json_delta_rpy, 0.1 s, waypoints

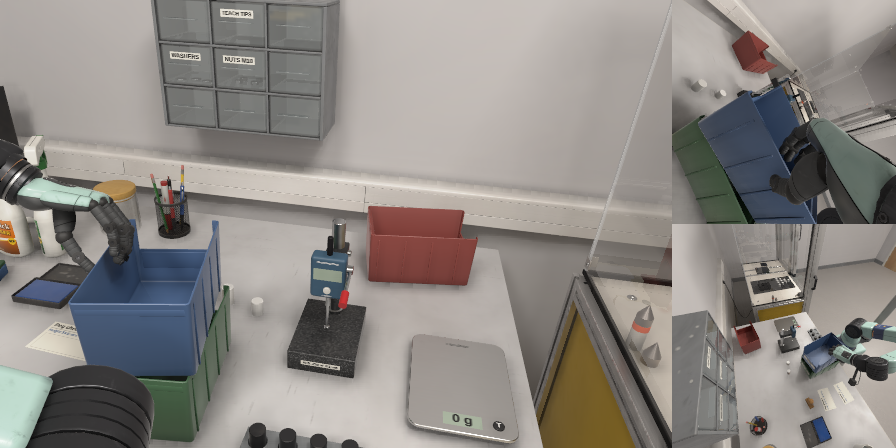R 308 157 244, -21 -38 -90, 54 -81 22, 29, tips 15 24 124, 19 71 125, 5 66 125, -13 67 123, -29 68 110. Camera -241 -267 632, 88 14 -46, 18 -98 4

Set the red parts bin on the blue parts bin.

{"arm": {"position": {"x": 22.5, "y": -12.7, "z": 52.1}, "rotation": {"roll": 0.8, "pitch": 1.9, "yaw": 4.0}, "grip": 0.56, "thumb": {"thumb_x": 0.0, "thumb_y": -13.0, "thumb_z": 0.0}, "index": {"index_x": 0.9, "index_y": 11.1, "index_z": -0.3}, "middle": {"middle_x": -0.5, "middle_y": 11.2, "middle_z": -0.3}, "ring": {"ring_x": 0.0, "ring_y": 11.9, "ring_z": -0.8}, "little": {"little_x": 1.0, "little_y": 16.0, "little_z": -1.0}}}
